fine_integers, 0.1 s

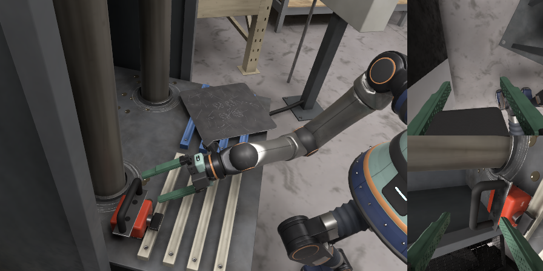R 623 -224 666, 90 -12 -41, -39 21 -90, 80. L 494 346 788, 0 0 -100, 0 -100 0, 80. Camera 712 272 1334, -27 -67 -69, -96 28 10
62282,-22383,66623,-12825,17128,-9634,8000,49386,34577,78777,-31412,-20,1,8000

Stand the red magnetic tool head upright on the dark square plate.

62953,-22096,66370,-12801,17127,-9597,8000,49388,34579,78779,-31419,-21,2,8000
